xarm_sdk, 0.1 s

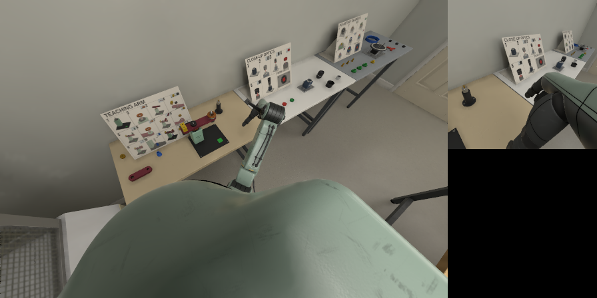R 470 -473 217, 42 18 -89, 40 -92 0, 83, tips 20 -13 147, 19 125 148, 8 53 90, -13 48 80. Base. Head -34 60. Camera 85 -37 830, 41 -28 -87, -56 -83 0
arm.set_servo_cartesian([469.6, -473.1, 217.1, -180.0, -27.4, 23.4])
arm.set_gripper_position(611)
arm.move_thumb(19.5, -13.0, 147.5)
arm.move_index(19.4, 125.1, 148.3)
arm.move_middle(8.1, 52.6, 89.6)
arm.move_ring(-13.3, 47.9, 79.9)
base.move(0.0, 0.0, 0.0)
head.move(-34.1, 60.1)

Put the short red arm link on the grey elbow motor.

arm.set_servo_cartesian([471.3, -463.5, 219.0, -179.7, -31.1, 24.0])
arm.set_gripper_position(551)
arm.move_thumb(19.5, -6.0, 148.5)
arm.move_index(19.4, 117.1, 150.3)
arm.move_middle(8.1, 52.7, 89.8)
arm.move_ring(-13.3, 47.9, 80.1)
head.move(-33.9, 60.1)
